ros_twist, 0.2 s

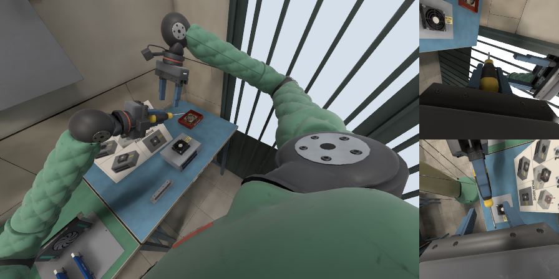R 563 -204 466, -11 40 -91, 96 28 1, 60. L 547 -152 425, 25 -85 -47, 12 -45 88, 29. Base. Head -38 50. Camera 124 -51 770, 50 -39 -77, -62 -79 0

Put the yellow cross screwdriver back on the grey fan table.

right_twist: {linear: {x: -0.005, y: 0.003, z: -0.012}, angular: {x: 0.00, y: 0.00, z: 0.00}}
right_gripper: {position: 0.060}
left_twist: {linear: {x: 0.000, y: 0.000, z: 0.000}, angular: {x: 0.00, y: 0.00, z: 0.00}}
left_gripper: {position: 0.000}
cmd_vel: {linear: {x: 0.000, y: 0.000}, angular: {z: 0.00}}
head: {pan: 0.00, tilt: 0.00}
